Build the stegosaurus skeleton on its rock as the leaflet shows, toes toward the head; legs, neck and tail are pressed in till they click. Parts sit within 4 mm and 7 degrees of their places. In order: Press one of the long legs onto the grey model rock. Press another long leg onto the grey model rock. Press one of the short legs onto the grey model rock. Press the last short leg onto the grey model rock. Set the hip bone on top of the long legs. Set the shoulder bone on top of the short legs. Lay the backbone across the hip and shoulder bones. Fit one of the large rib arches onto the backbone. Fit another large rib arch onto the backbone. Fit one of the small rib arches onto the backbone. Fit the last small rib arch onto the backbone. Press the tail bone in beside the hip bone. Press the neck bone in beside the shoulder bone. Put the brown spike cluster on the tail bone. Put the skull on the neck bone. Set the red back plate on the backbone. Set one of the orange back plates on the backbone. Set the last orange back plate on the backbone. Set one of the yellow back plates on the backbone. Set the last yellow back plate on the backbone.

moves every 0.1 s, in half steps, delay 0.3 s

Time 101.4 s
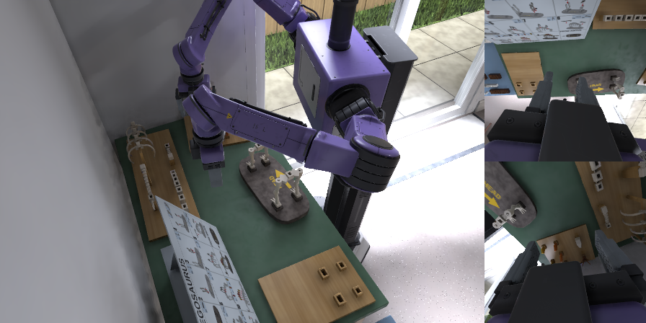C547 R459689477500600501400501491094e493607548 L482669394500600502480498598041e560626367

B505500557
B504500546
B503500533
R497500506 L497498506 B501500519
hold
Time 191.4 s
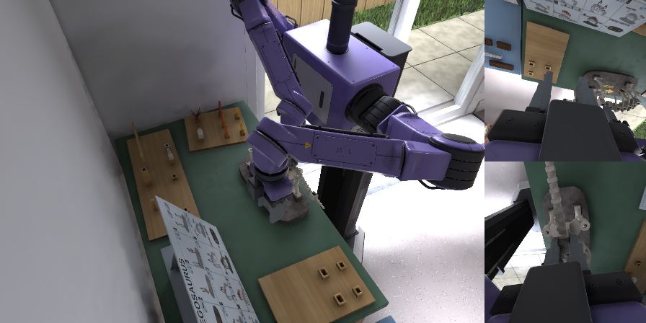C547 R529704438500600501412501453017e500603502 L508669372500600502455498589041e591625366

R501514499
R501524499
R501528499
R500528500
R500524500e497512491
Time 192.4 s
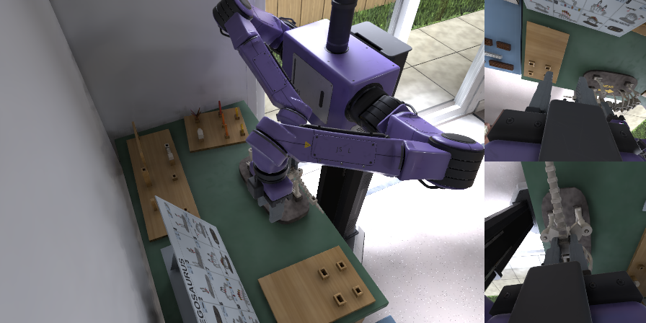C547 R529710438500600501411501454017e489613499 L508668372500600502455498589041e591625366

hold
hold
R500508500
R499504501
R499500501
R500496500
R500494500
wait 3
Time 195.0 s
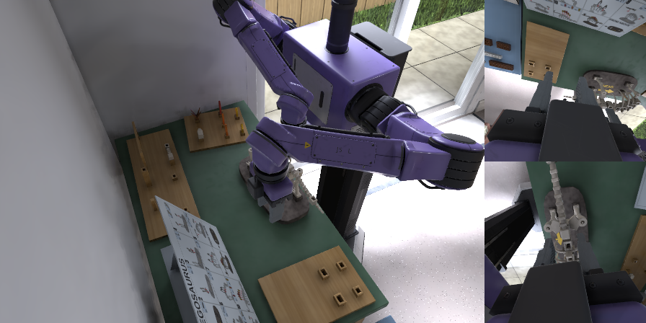C547 R528697438500600500411500454038e490608505 L508669372500600502455498589041e591625366

hold
R490500501
R477500500
R453498498
R429496497e466514522
R404492497
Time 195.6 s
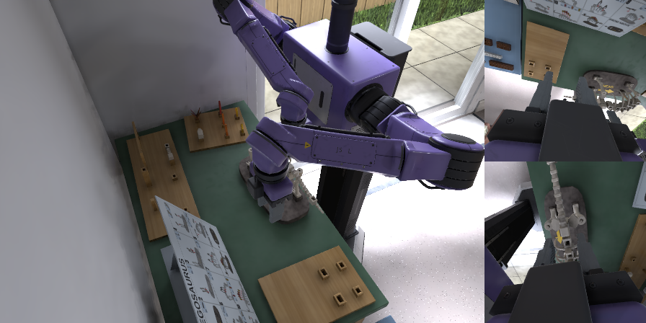C547 R527696438500600501411501454038e489608505 L508669372500600502455498589041e591625366

R388492498
R380492498
R377496501e456526535
R377500506501502501500
R377508515
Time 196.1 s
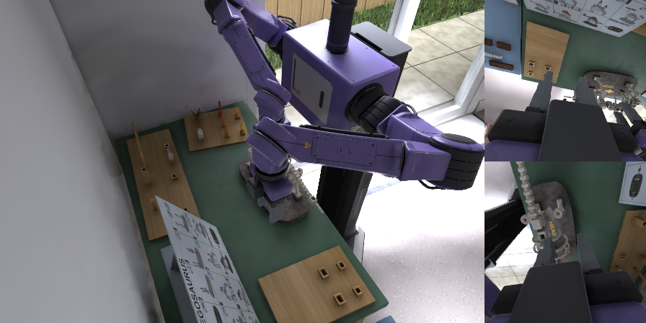C547 R512695437501600501411501454038e483610510 L507669372500600502455498589041e591625366

R377516526501504501500
R378524536499506501500e457530551
R378530544499508501500
R379532549499508501500
R378534553500508500500
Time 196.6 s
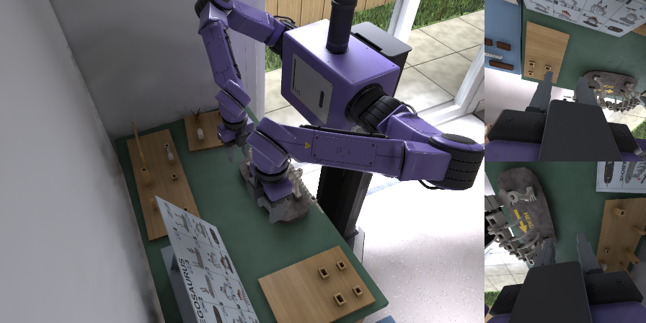C547 R484696440500600501411501455038e473617519 L508669372500600502455498589041e591625366

R379534554501508501500e469536551
R384536556501508501500
R388538557501508501500
R398542564500506500500
R408544571500506500500e480536556
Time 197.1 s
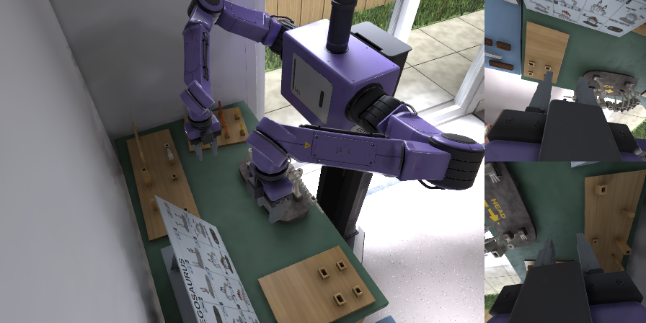C547 R460703450500600501408501460038e466624530 L508669372500600502455498589041e591625366

R419548580
R427552586
R431552590501502501500
R434554590501504501500e491534565
R433552589
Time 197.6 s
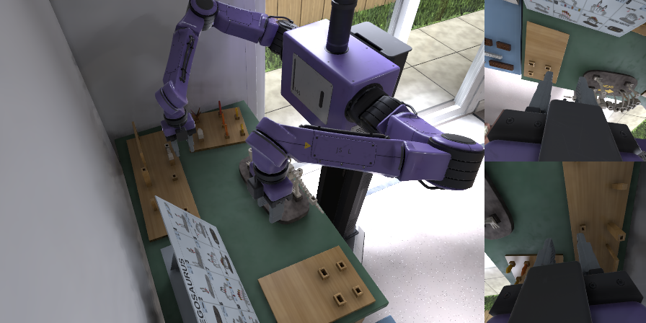C547 R442712465501600501407501464038e462631541 L507669372500600502455498589041e591625366

R434554587
R439554580500502500500
R446556570
R460556556499502501500
R471558539e497534517
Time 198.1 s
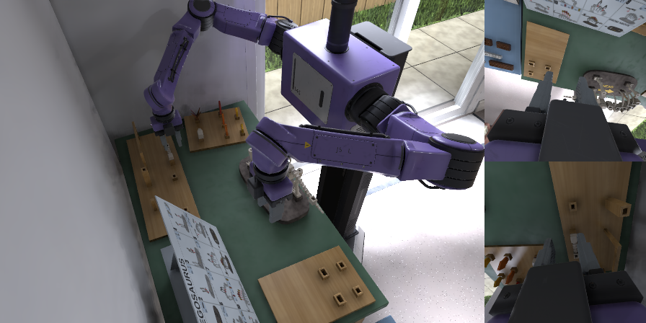C547 R428723482501600501406501465038e461637553 L507669372500600502455498589041e591625366

R486556523
R494550511
R499538504
R499526501
hold
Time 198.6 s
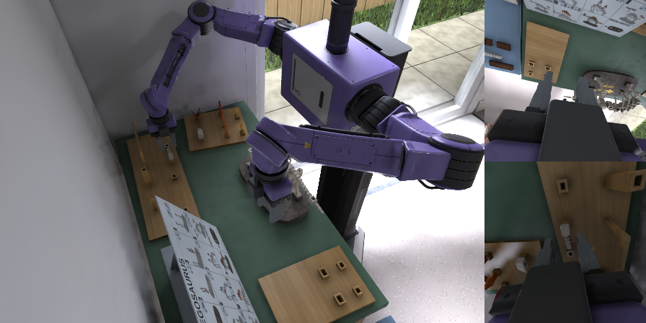C547 R423733490500600501406501466038e460643556 L508669372500600502455498589041e591625366

R500506500
hold
hold
hold
R500508500
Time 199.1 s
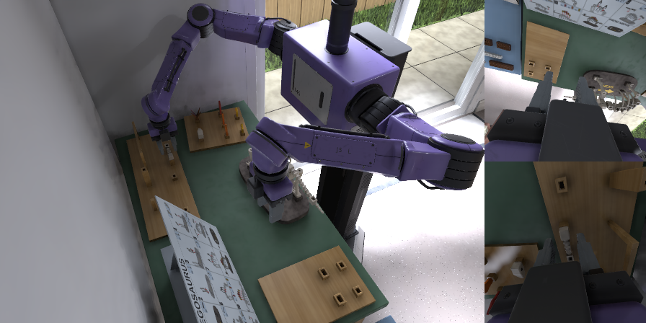C547 R422738490500600500406500466038e460645555 L507669372500600502455498589041e591625366

R501516501
R501526501
R501534501
R501536501
R501534501
R500530500
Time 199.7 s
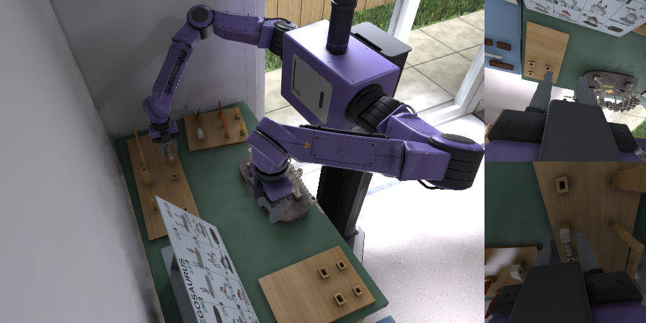C547 R423741491500600501406500466038e459646554 L508669372500600502455498589041e591625366

R500526500500500500497
R500518500e497514497
R500512500
hold
hold
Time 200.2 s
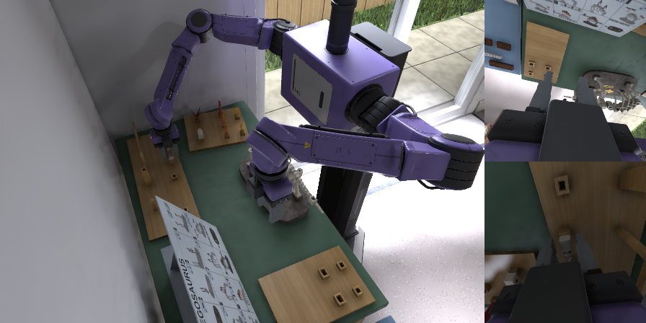C547 R423747491500600501406500466035e459649553 L507669372500600502455498589041e591625366

hold
R500500500500500500474
hold
hold
hold
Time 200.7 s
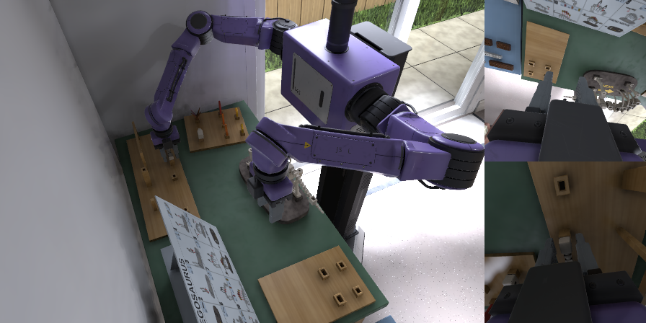C547 R423748491500600501406500466031e458650553 L508669372500600502455498589041e591625366

R500498500500500500491
R500498500500500500492
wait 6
R501496501
R501492501
R501484501
R501476501
R503464497
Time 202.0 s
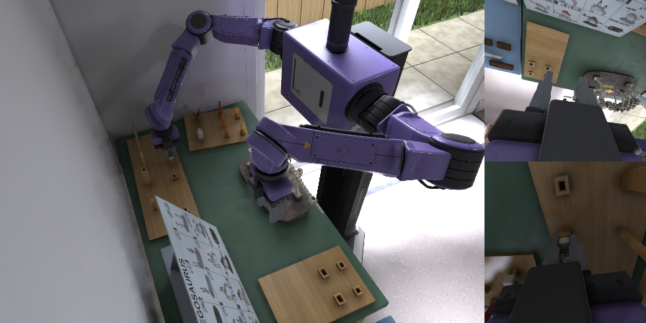C547 R423748491500600501406501466017e458650553 L507669372500600502455498589041e591625366

R507454493
R516444485
R523436475e506470503
R533428465
R540422455
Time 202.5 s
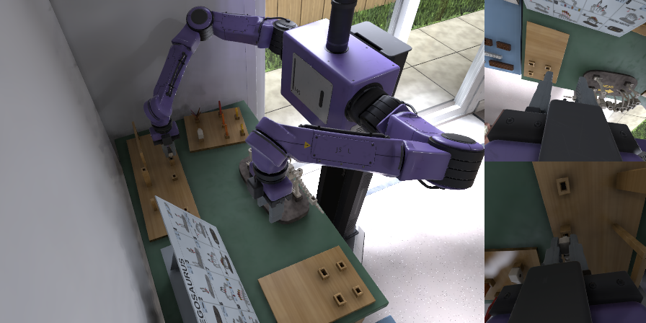C547 R424740490500600501406500466017e459646554 L507669372500600502455498589041e591625366

R547418448
R550416445
R553418445e509456477
R557420447
R564426448
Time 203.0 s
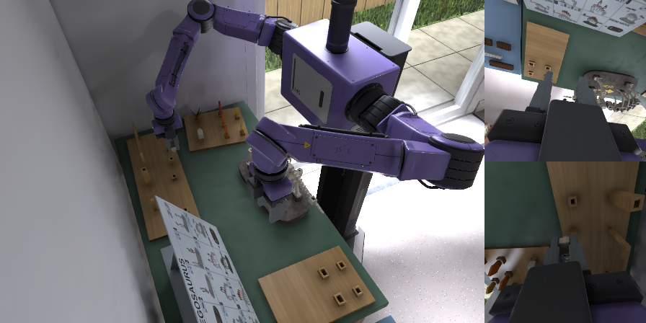C547 R430727482500600501406500466017e460639553 L507669372500600502455498589041e591625366

R568430450500502500500
R572432448
R574434450e517460469
R577434450
R575436451
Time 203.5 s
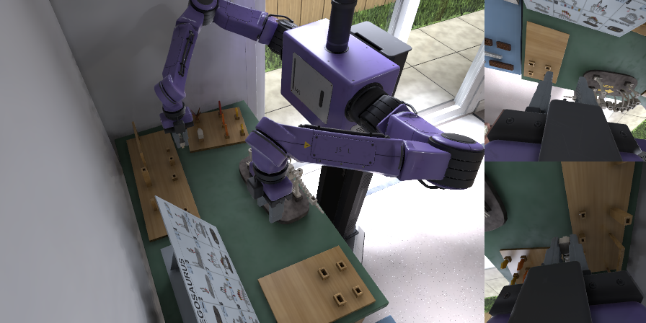C547 R444710470500600501406500467017e463628547 L507669372500600502455498589041e591625366

R571440455501502499500
R562448461
R548460472
R534472480
hold
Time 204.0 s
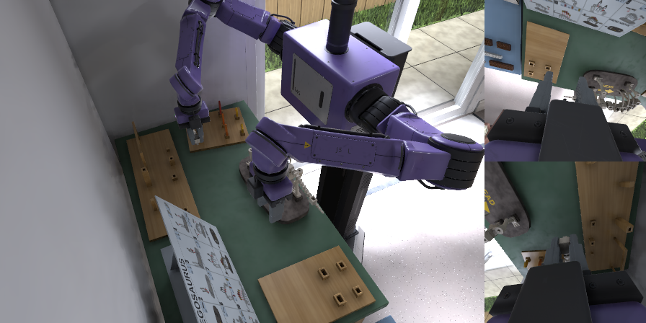C547 R459697461500600501405500468017e468619540 L508669372500600502455498589041e591625366

R509492494
hold
hold
R500500500
hold
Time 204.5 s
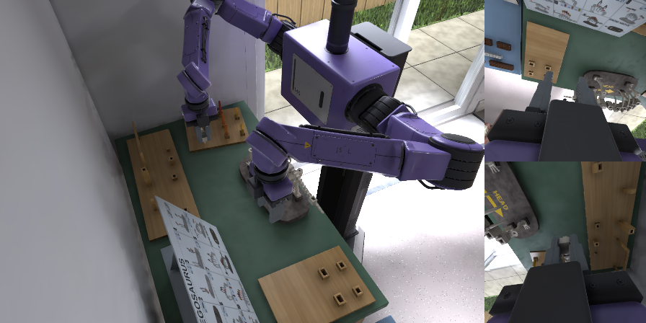C547 R463694458500600501405501468017e469617538 L507669372500600502455498589041e591625366

B497500500
B489500500
B477500500
B464500500
B453500499
B445500499
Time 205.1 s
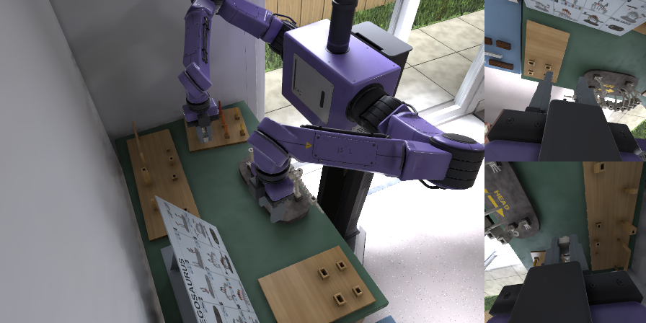C547 R465694459501600501405501468017e471617539 L509669373500600502455498589041e592625367

R504496504499500501500 B438500499
B434500500
R500500500 B432500500
B434500500
B438500500
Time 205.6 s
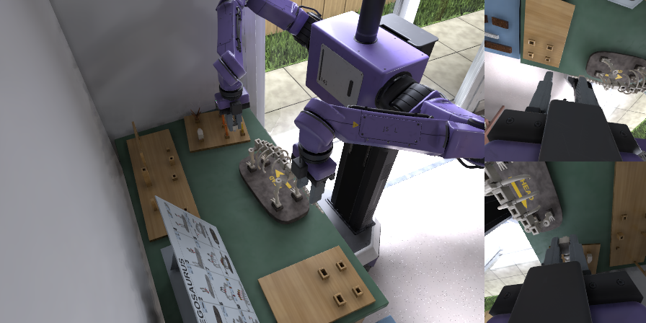C547 R493694473500600501405500468017e499617554 L537669387500600502455498589041e621625382

B444500500
B452500500
B462500499
B474500500
B487500500
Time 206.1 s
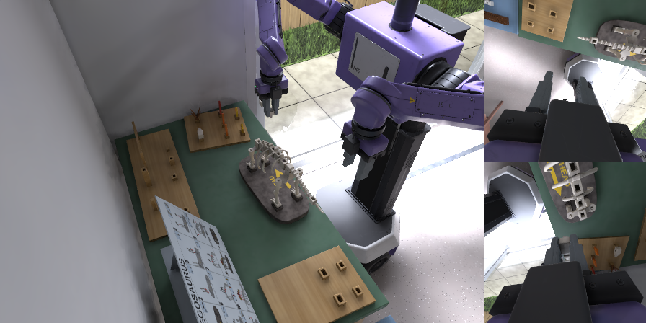C547 R519693487500600501405500468017e522617566 L563668401500600502455498589041e644625393

B497500503
B501500511
B501500521
B500500532
R507496499 L508498500 B500500541
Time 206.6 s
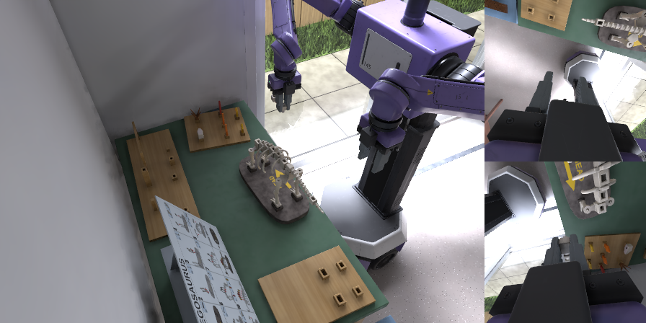C547 R526694490500600501405500467017e532617570 L572669404500600502454498589041e655625399

B500500550
B500500557
L500500497 B500500565
B500500571
R504500501 B500500577
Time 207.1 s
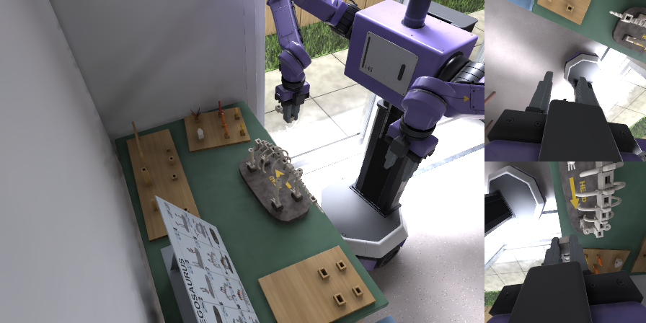C547 R533694475500600501411500455017e528617558 L589668397500600502443498582041e670625402

B500500580
L514496514 B500500583
B500500584
R501500504500498500500 L503500506 B500500585
Re494514489 B500500584
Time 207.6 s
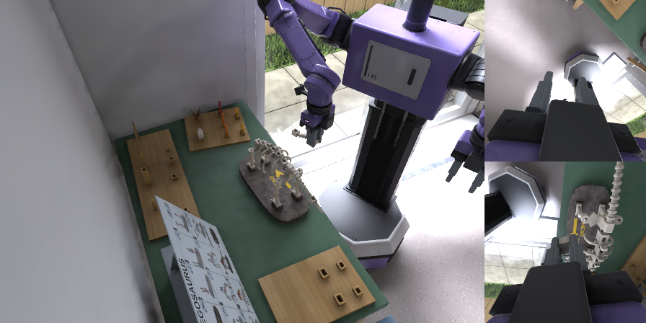C547 R553694446500600501428500431017e524616523 L630668388499600502421498562041e709626419

B500500582
B500500578
B500500573
B500500567
B500500561
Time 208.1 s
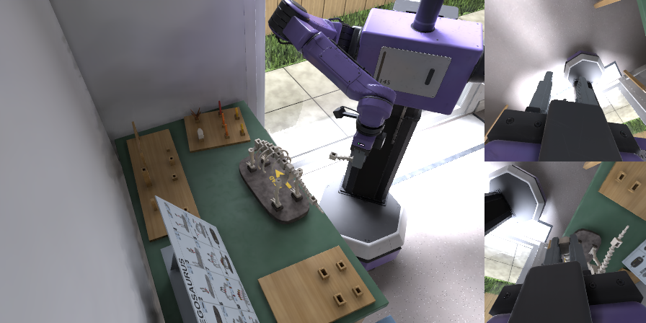C547 R580694424500600501452501412017e530617489 L671669392499600501407498535041e738626445

B500500555
R496502504 B500500546
L494500503 B500500536
L494500503 B500500527
R494500503 B500500517
